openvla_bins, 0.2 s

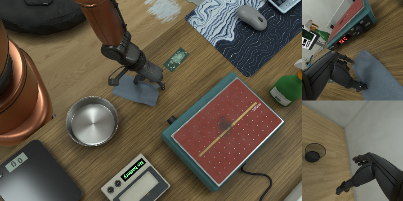R -664 216 711, -6 35 93, -4 93 -35, 81, tips 13 -10 103, 18 89 104, 3 90 105, -11 90 102. L -4 -47 1104, -7 36 93, -97 -22 1, 49, tips 12 4 104, 12 -80 105, 5 -37 62, -8 -34 55. Camera 1775, 6 -35 -93

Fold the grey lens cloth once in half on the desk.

128 128 128 128 128 128 255 128 128 128 128 128 128 128 128 128 128 128 128 128 127 124 128 128 128 148 128 129 128 128 126 128 128 128 128 128 128 128
